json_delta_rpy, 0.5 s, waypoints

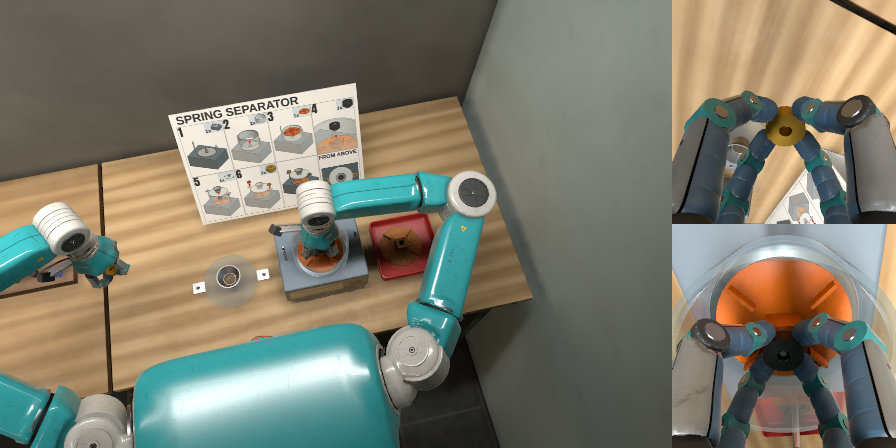R 361 -160 127, 0 0 -100, 61 -79 0, 20, tips 0 -17 122, 17 0 122, 0 16 122, -16 0 122. L 374 273 200, 0 0 -100, 37 93 0, 20, tips 0 17 122, 15 0 122, 0 -17 122, -18 0 122. Base. Camera -77 -110 1246, 39 -8 -92, -21 -98 -1

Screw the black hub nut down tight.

{"right": {"position": {"x": 0.4, "y": 1.5, "z": 0.7}, "rotation": {"roll": 0.1, "pitch": 0.2, "yaw": -29.3}, "grip": 0.04, "thumb": {"thumb_x": 0.0, "thumb_y": 20.1, "thumb_z": -11.9}, "index": {"index_x": -27.5, "index_y": 0.0, "index_z": -18.0}, "middle": {"middle_x": -1.0, "middle_y": -27.2, "middle_z": -19.0}, "ring": {"ring_x": 29.2, "ring_y": 0.0, "ring_z": -19.3}}, "left": {"position": {"x": 1.6, "y": 0.5, "z": 1.3}, "rotation": {"roll": 0.1, "pitch": -0.1, "yaw": -0.4}, "grip": 0.05, "thumb": {"thumb_x": 0.0, "thumb_y": -16.6, "thumb_z": -9.3}, "index": {"index_x": -19.9, "index_y": -4.0, "index_z": -11.9}, "middle": {"middle_x": 2.0, "middle_y": 23.8, "middle_z": -13.9}, "ring": {"ring_x": 21.2, "ring_y": -4.0, "ring_z": -11.7}}, "base": {"forward": 0.1, "left": 0.0, "turn_left": 0.0}}
